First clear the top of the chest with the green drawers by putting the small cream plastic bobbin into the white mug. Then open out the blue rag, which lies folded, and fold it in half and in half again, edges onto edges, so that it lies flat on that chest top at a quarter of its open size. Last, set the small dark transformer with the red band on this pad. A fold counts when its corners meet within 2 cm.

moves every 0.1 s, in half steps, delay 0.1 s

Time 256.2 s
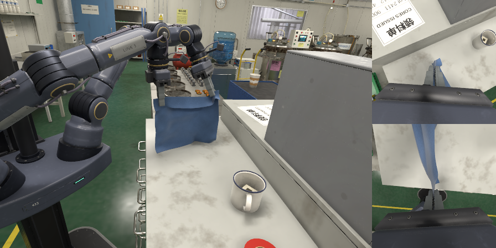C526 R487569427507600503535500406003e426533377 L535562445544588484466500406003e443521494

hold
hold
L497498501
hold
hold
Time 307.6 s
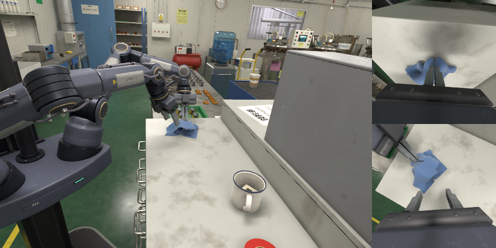C526 R501594446537588530566498425060e432540366 L510608480507590456599500516003e429540514

R579510484511518480500e513528506
R577516490510518482500e514534515
R574522499508518482500e512536527
R570526504508516482500
R555524505508512484500
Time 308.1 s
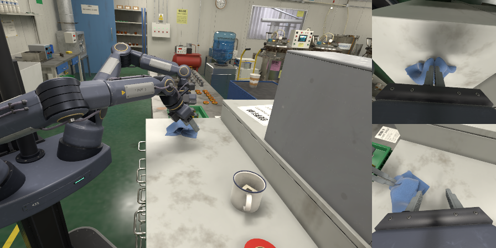C526 R521600445555578530552496415060e435549370 L510608480507590457599500516003e429540514

R543518504506510487500
R522508503
R506502502501504496500
hold
hold
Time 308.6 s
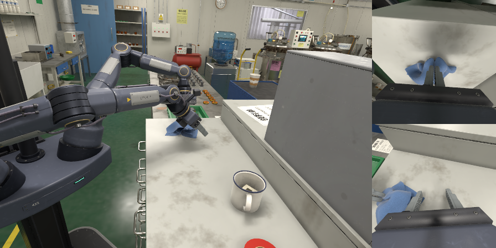C526 R528602446561574529547495412060e436552374 L510608480507590456599500516003e429540514

R494510500
R493524502
R491530501
R491530501
R491528501
